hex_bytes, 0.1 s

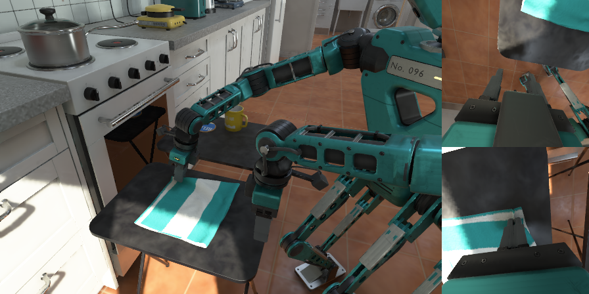R -124 553 699, -20 98 7, 33 0 95, 3. L 99 455 415, -1 100 0, 33 0 94, 52. Camera 1160, 1 53 85, 100 -1 0

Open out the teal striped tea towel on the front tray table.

8017E4822800800800F7B800800800800800800711
